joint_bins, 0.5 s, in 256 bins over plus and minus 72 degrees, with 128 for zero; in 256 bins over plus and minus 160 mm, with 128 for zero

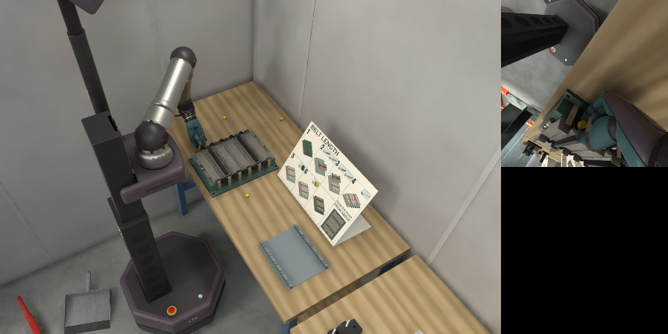R joints -45 73 14 87 -42 76 -4, 305 174 57, 0 -100 -1, -1 1 -100, 8, tips 15 31 124, 15 64 124, 6 43 72, -10 40 64, -22 39 58. Torso joints 825. Base. Camera -173 -1131 1488, 32 57 -75, 87 -49 1

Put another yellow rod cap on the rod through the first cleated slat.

128 128 128 128 128 128 128 26 128 126 128 128 129 129 128 128 129 128 128 129 129 127 130 128 128 128 128
